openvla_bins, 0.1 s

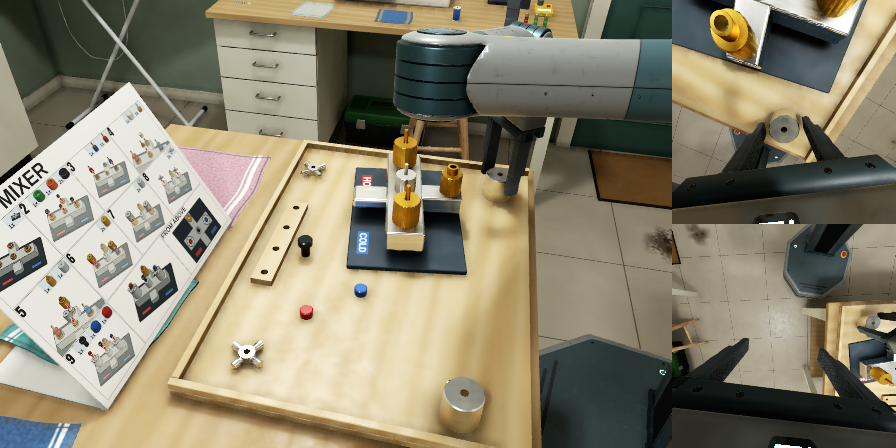R 380 -442 1227, 0 78 62, -42 57 -71, 128. L 313 -89 1123, 1 78 62, -36 -58 73, 68. Base. Camera 687, 0 -78 -63

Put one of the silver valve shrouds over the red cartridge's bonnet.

128 128 128 128 128 128 255 128 128 128 128 128 128 136 128 128 128
